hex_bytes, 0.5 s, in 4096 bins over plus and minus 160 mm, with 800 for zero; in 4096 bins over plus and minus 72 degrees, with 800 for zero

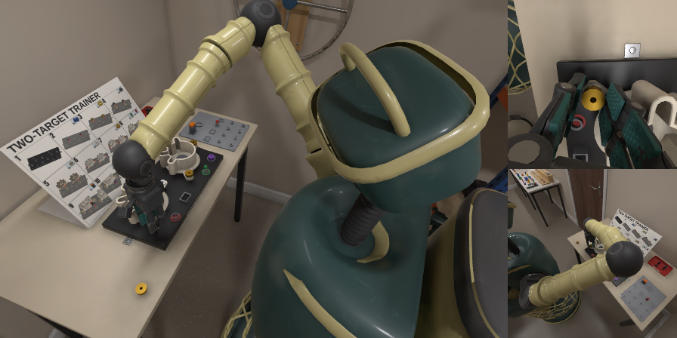R -225 657 431, 0 100 0, -80 0 60, 29. Base. Camera 737, 7 70 71, 100 -9 0

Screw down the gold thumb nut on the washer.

80D7FD7F98037F81FBBAE800800800
